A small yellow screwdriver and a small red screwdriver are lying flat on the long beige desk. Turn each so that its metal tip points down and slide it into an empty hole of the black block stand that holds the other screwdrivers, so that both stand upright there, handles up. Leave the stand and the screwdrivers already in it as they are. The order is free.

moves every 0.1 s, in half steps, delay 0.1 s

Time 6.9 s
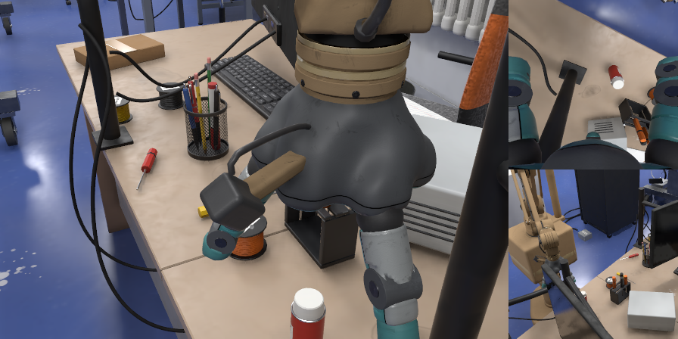C531 R512555316500600500467500594133t500420620i569540620m431540620e422447317

hold
R495504514500496500500t500504500i497498500m503498500
R490510534498488499500t500507500i494497500m506497500
R483520559496480499500t500510500i492495500m508495500
R474532581496472499500t500510499i491495499m509495499
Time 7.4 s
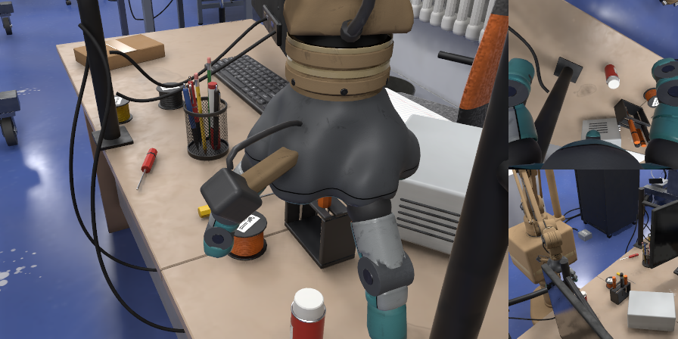C531 R510557321501600499461501592129t500425620i565537620m435537620e422446319

R472542597494464502500t500511499i491495499m509495499
R472548603495462503500t500511499i491495499m509495499
R474550602497462505500t500511500i491495500m509495500
R475550600499462504500t500511500i491495500m509495500
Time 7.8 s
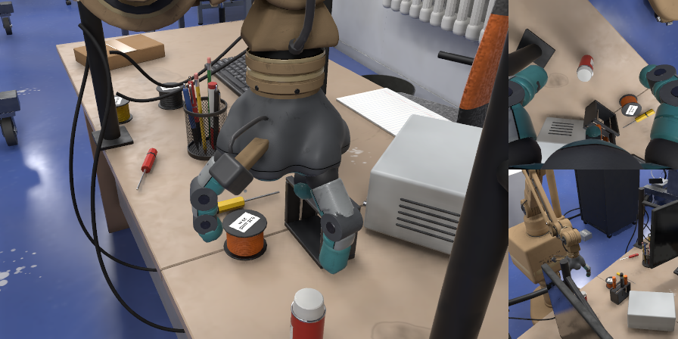C531 R504566342500600495438504579103t500439619i554531619m446531619e424448327

R476550602500462506500t500511500i490494500m510494500
R476548604502464506500t500511500i490494500m510494500
R475542606503464505500t500512500i490494500m510494500
R473534609503462505500t500512500i490494500m510494500
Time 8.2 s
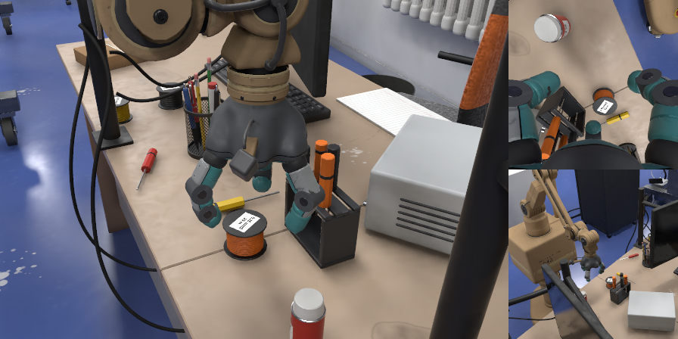C531 R499577364498600494418502558078t500452619i543525620m457525620e429455339

R474528611505462503500t500512500i489494500m511494500
R474524611506464500500t500510500i489494500m511494500
R471524609506466500500t500505500i495497500m505497500
R471528609506468498500t500504500i495497500m505497500
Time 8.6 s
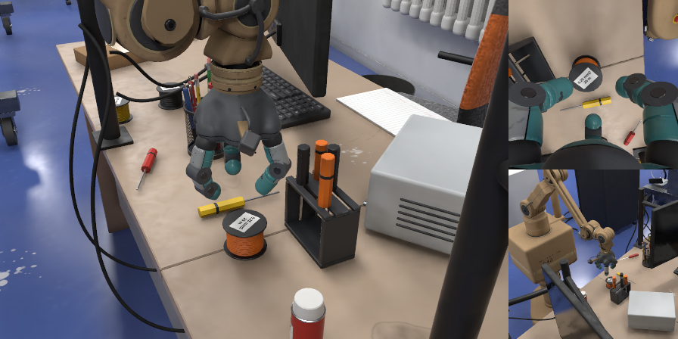C531 R492584389498600496406499533052t500465620i532518620m468518620e430460351

R475538598505470497500i497498499m503498499
R478548580505476497500t500506497i492495496m508495496
R485550554504484499500t500501499i498499499m502499499
R493544527504492499500t500499501i500500501m500500501
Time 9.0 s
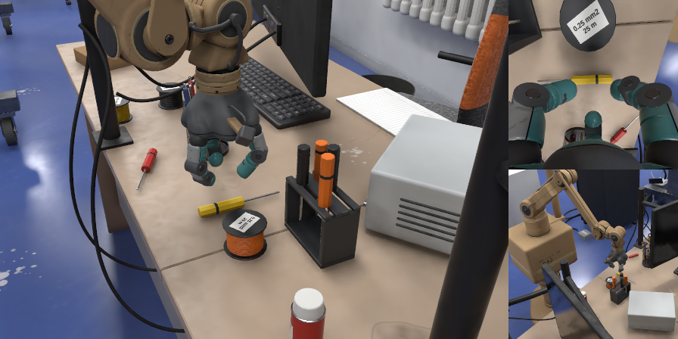C531 R487593408500600499401500513040t500470618i526515618m473515618e430468363

R498530509
hold
R500502500
hold
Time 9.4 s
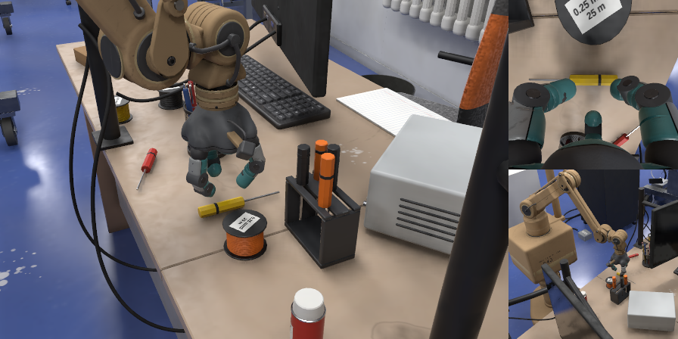C531 R486598411500600500401500511044t500468620i528516620m472516620e432473366

hold
R499510498
R500526500
R498538501
R499542502
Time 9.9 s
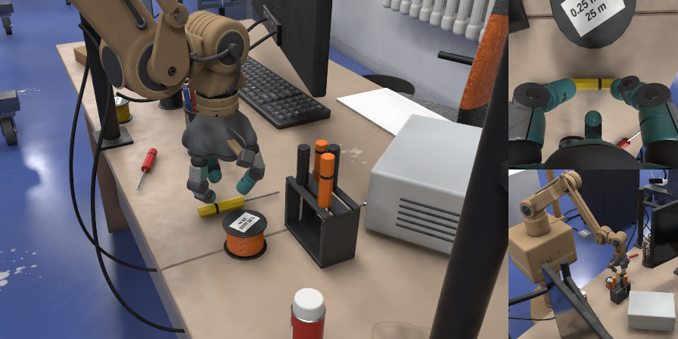C531 R486602411500600500401500511044t500468620i528516620m472516620e433475367

R500536500
R500528500
R500520500
R500512500
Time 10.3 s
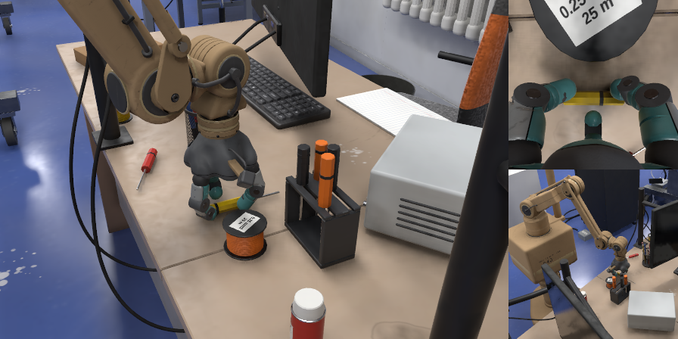C531 R486610411500600500401500511044t500468620i528516620m472516620e435481369

R499506498
hold
R500500500
hold
Rt500501500i499500500m501500500
Rt500505500i496498500m504498500
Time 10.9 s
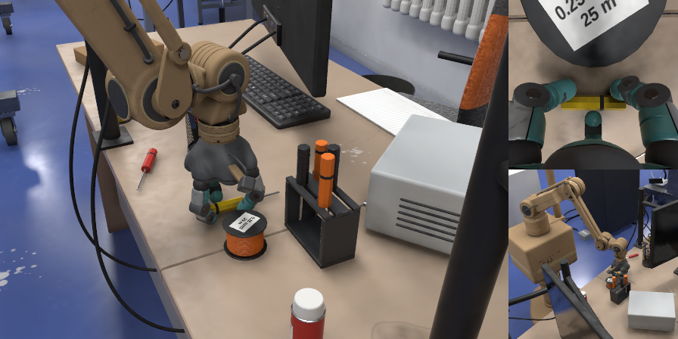C531 R486611411500600500401500511044t500468620i528516620m472516620e436483370

Rt500508500i493496500m507496500
Rt500510500i491495500m509495500
Rt500509500i490494503m510494503
Ri494496501m506496501
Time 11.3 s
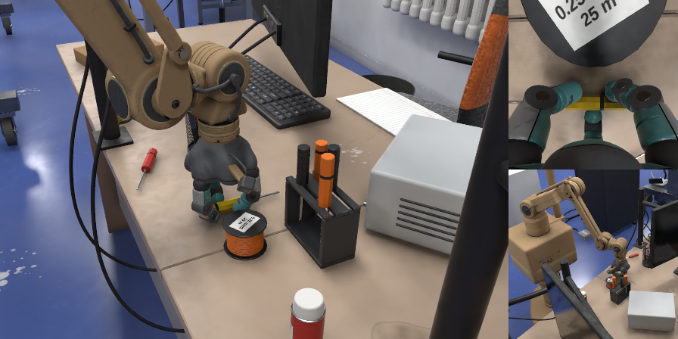C531 R486611411500600500401500511029t500476620i522513621m478513621e436483370

Rt500505499i493496500m505497500
Rt500504497i492496494m508495494
Rt500507495i488493490m513492490
Rt500508494i486492487m516491487
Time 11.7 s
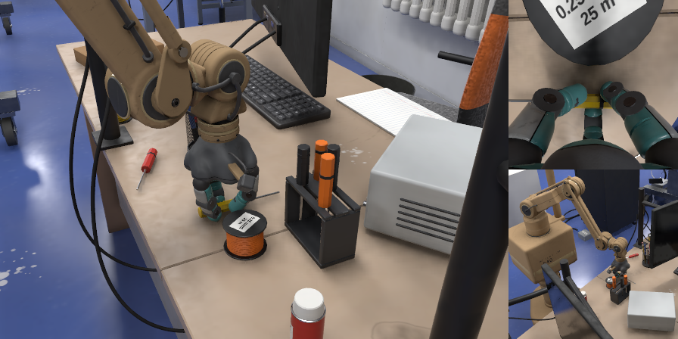C531 R486611411500600500401500511020t500481619i517510622m480511623e436482370

Ri488493490m516491488
hold
R500496500i492495494
R500490500
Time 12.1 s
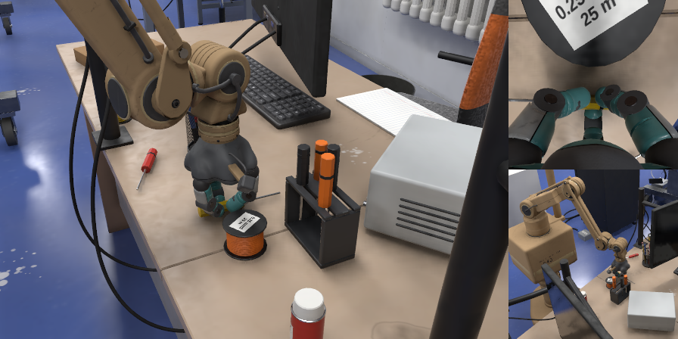C531 R486611411500600500401500511014t500485616i512507618m480511622e436483370

R498482501m517490488
R498474499
R499470498
R500474500
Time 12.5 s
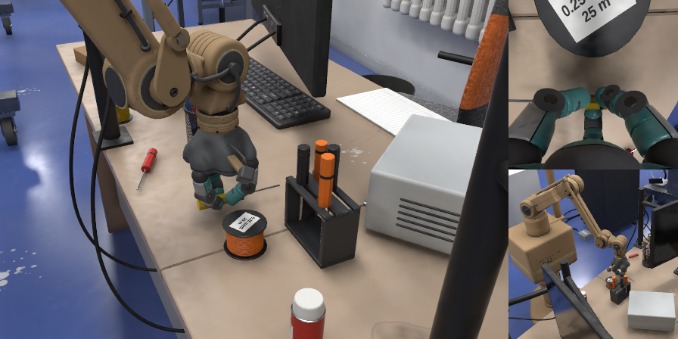C531 R486607411500600500401500511013t500485616i512507618m480511622e435480369

R500482500
hold
hold
R502498501500502500500
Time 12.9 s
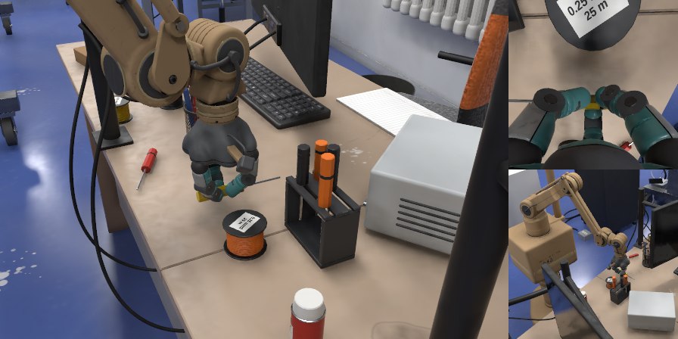C531 R486604411500600500401500511013t500485616i512507618m480511622e434477368

R518494514498512501500
R537490531498524501500
R560496561502536499500
R572504582503542497500
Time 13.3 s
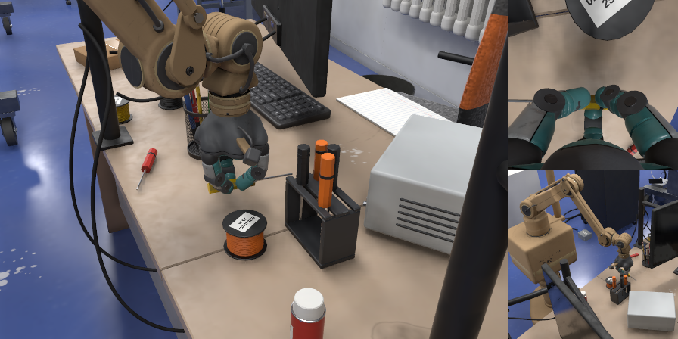C531 R492603416500600499403500523013t500485616i512507618m480511622e434479369

R564514578501538498500
R547520558500530500500
R525526531500516500500
R507530511502506499500
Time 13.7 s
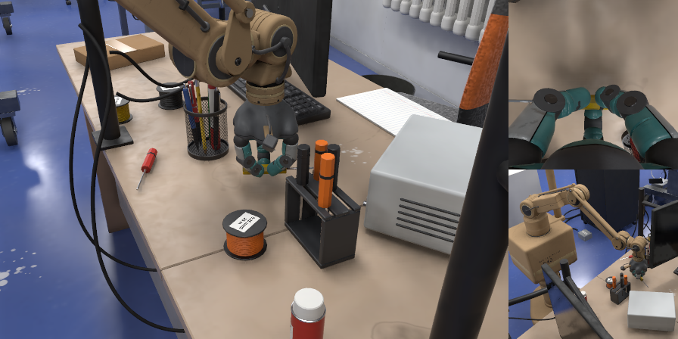C531 R504606431500600499412500547013t500485616i512507618m480511622e438493374

R501524502
R500516500
hold
hold
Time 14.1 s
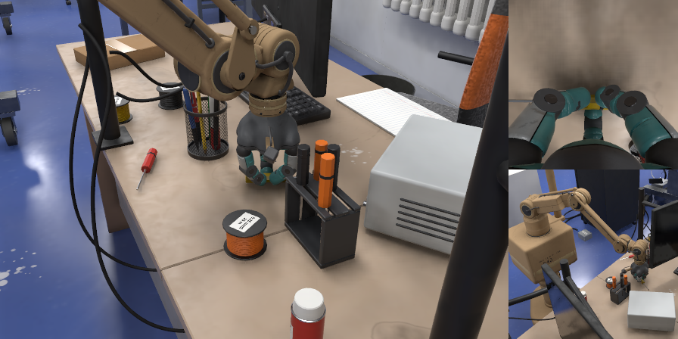C531 R504611431500600500412500548013t500485616i512507618m480511622e439498375

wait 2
Rt500503498
Rt500498500i498499497m511494492
Rt500489502i508505500m500500496
R500500500t500484503i515509501m493504497
Rt500484503i516509502m491505498
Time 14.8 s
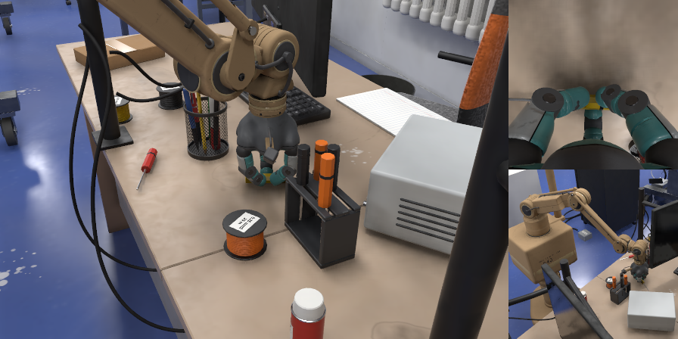C531 R504611431500600500412500548017t500482616i513508617m480512622e439499375

Rt500489502i513507502
Rt500496501i506504501m495503500
hold
hold
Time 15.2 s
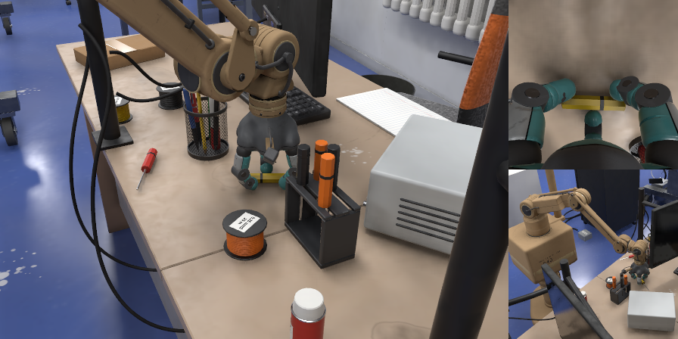C531 R504611432500600500412500548044t500467620i528516619m473516619e439499375

hold
R498492499t500504500i498499501m502499501
R498482499t500505500i496498501m503498501
R498470501t500506500i496498500m504498500
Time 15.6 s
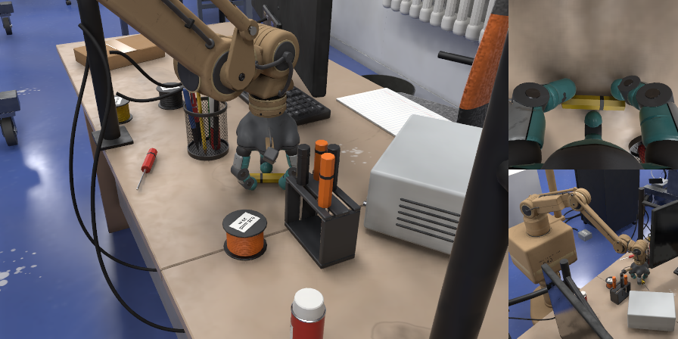C531 R504610431500600500412500548044t500468620i528516620m472516619e439498375

R496460499499498496500t500505500i495497500m505497500
R479456493494490479500t500503499i496497498m504498498
R459460486491482459500t500507496i489494494m510494494
R446482485487474445500t500501500i498499500m502499500
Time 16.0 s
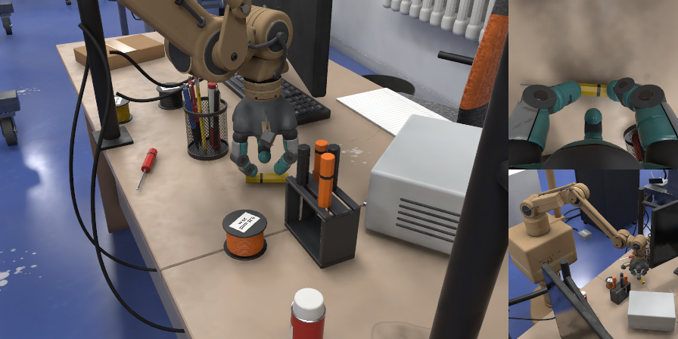C531 R503603431507600499411507545033t500474620i524514620m476514620e436490375

R446502492483466438500t500503499i496498499m504498499
R455494510480462435500t500505497i494496496m506496496
R463478524480460435500t500499501i501500501m499501501
R469474525478466435500t500497502i504502502
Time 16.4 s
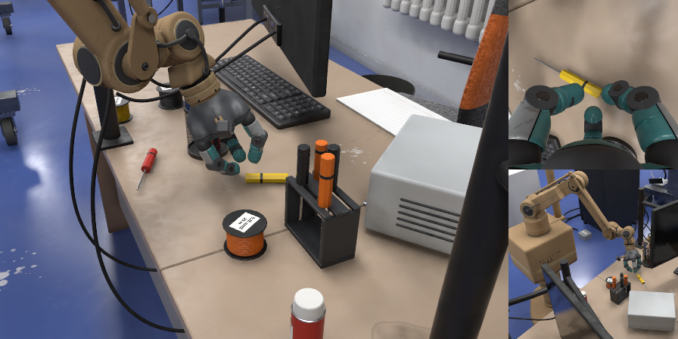C531 R492600430550587496416549521021t500479618i518510617m482510617e423480380

R477484516478474440500
R496510509485486460500m497502502
R516530504495496481500
R516524500t500499500
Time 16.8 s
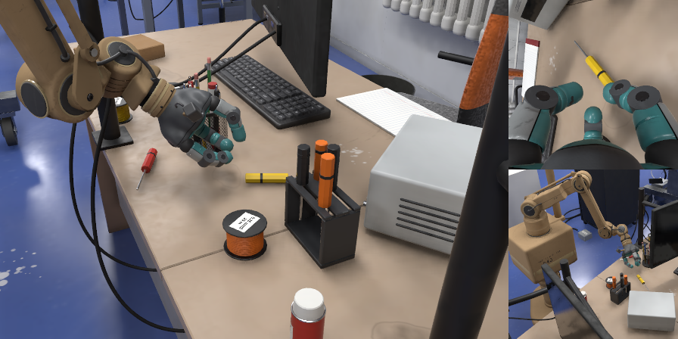C531 R488598434580560499440580498027t500476619i521512619m480512619e417486389

R506508498
hold
hold
R511512501502502499500
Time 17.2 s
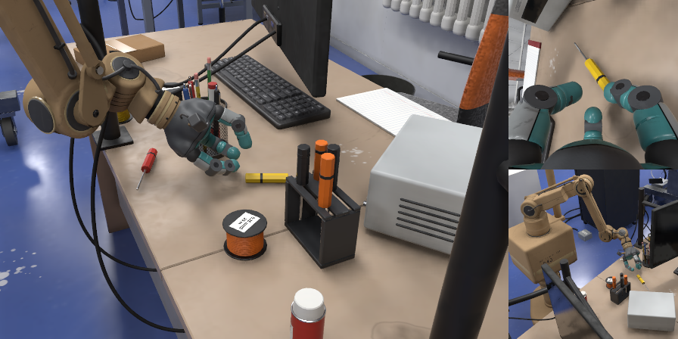C531 R490601434582558499442582498029t500475619i521512619m479512619e418490390

R519522501
R523528502502502499500
R521530501502504499500
R516526500
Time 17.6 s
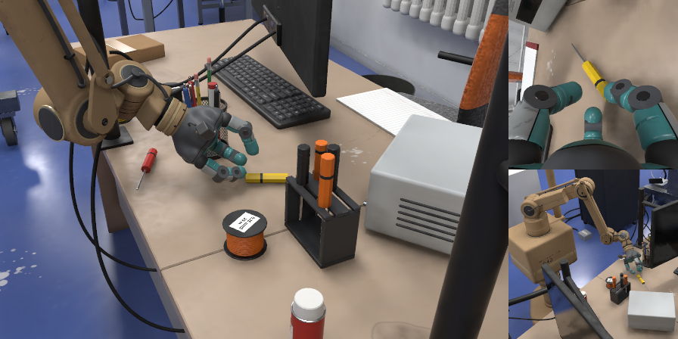C531 R494605434582557498443582499029t500475619i521512619m479512619e420495390

R511520501502502499500
R504514501
R502510499
hold
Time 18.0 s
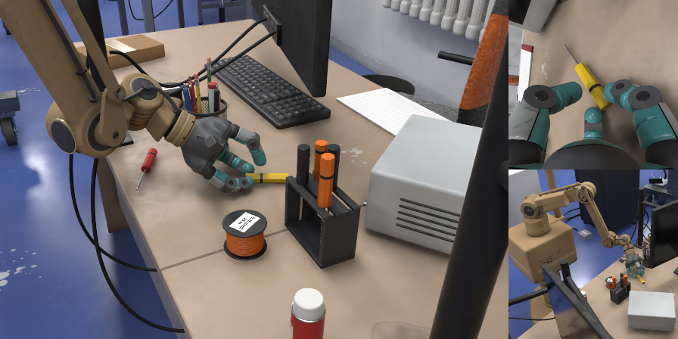C531 R496610434582557498443582502029t500475619i521512619m479512619e422500391

hold
Rt500503500i498499500m503498500
Rt500505500i497498500m505497501
Ri497498501m505497503
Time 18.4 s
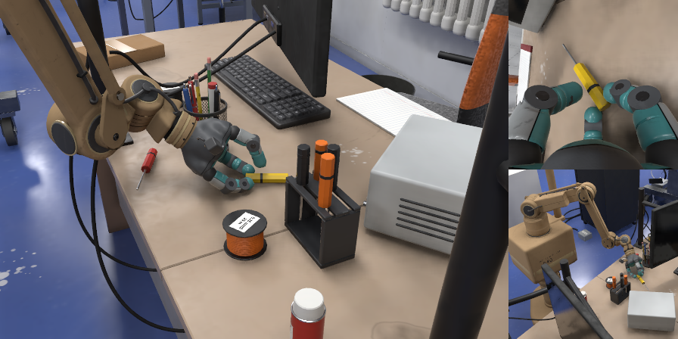C531 R496610434582557498443582502026t500476619i520512619m480512620e422500391

Rt500505500i495497504m506497502
Rt500505500i495497503
Rt500501500i494497500m503498499
Rt500502498i496497493m506496495
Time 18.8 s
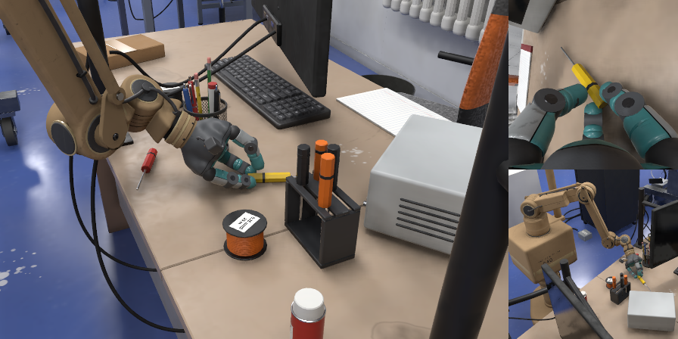C531 R496610434582557498443582502017t500482620i517510623m483510623e422500391

Rt500504496i492495490m510494492
Rt500505495i490494488m513493490
Rt500504497i490494491m512493492
Rt500502499
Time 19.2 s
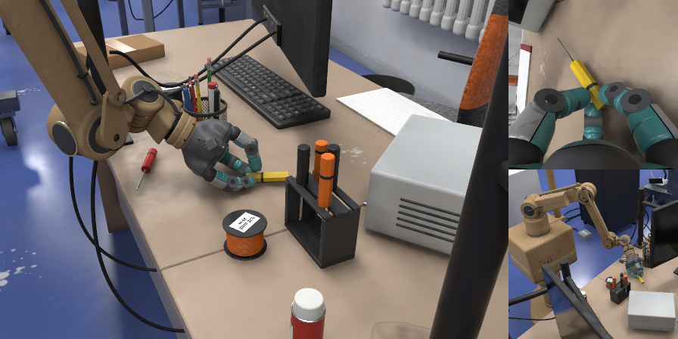C531 R496611434582557498443582502013t500486615i517510619m485509621e422500391

hold
hold
hold
Ri490494493
hold
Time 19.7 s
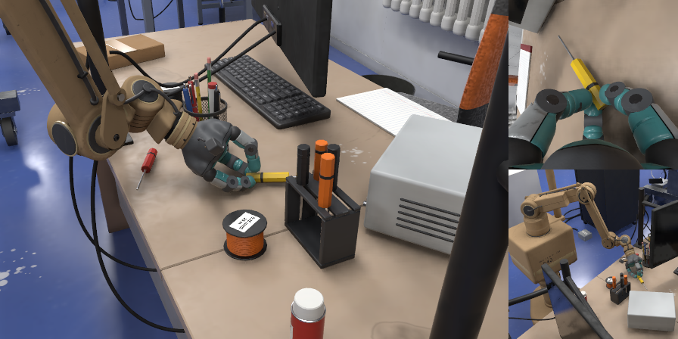C531 R496611434582557498443582501012t500487615i517510619m485509622e422500391

hold
hold
Ri490494492
hold
hold
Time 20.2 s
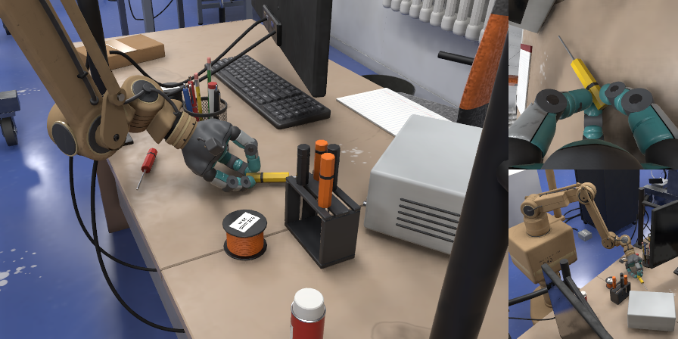C531 R496611434582557498443582501012t500487615i517510620m485509622e422500391

hold
hold
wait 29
R500492500
R500482500
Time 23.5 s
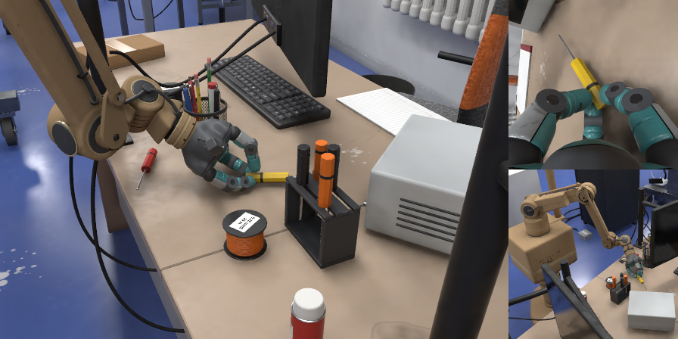C531 R496610434582557498443582501012t500487615i517510619m485509621e422500391

R499468498
R499458498
R500456500
R500462500
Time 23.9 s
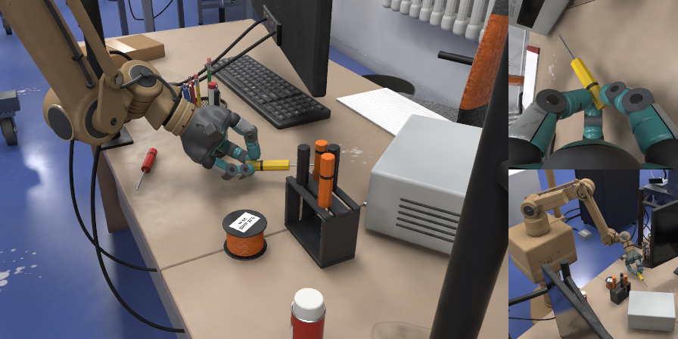C531 R496603434582557498443582501012t500487615i517510619m485509621e421495390

R500478500
hold
hold
hold
hold
